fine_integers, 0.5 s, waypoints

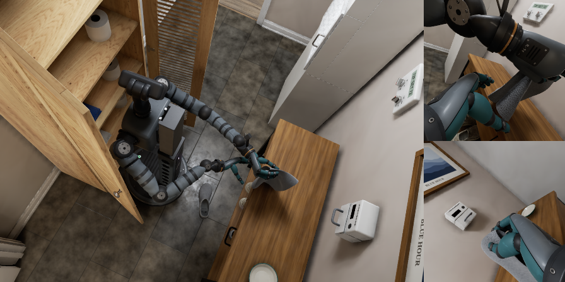R -619 -24 1060, -99 -14 6, -13 99 9, 8, tips 13 35 124, 22 58 126, 4 59 126, -12 57 122, -27 53 109. L -520 -17 907, -94 15 -31, 17 99 -3, 96, tips 16 12 123, 21 -105 124, 4 -106 125, -12 -107 122, -28 -103 103. Camera -346 549 2402, 4 -39 -92, -91 -39 13
-61933,-2447,106005,1740,-15054,409,842,1284,3516,12422,2172,5838,12572,368,5877,12648,-1236,5656,12196,-2721,5327,10910,-51998,-1664,90702,-1788,-18808,-837,9600,1559,1245,12273,2068,-10528,12404,422,-10600,12549,-1217,-10656,12193,-2787,-10330,10283

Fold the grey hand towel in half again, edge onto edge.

-61805,-2422,105901,1075,-15152,-210,0,1624,5294,11819,2083,4851,12250,412,5179,12365,-1209,5383,12084,-2704,5313,10907,-56160,-2026,92765,-749,-17833,-655,9600,1459,945,12373,2068,-10328,12504,422,-10301,12549,-1217,-10357,12193,-2787,-10231,10282
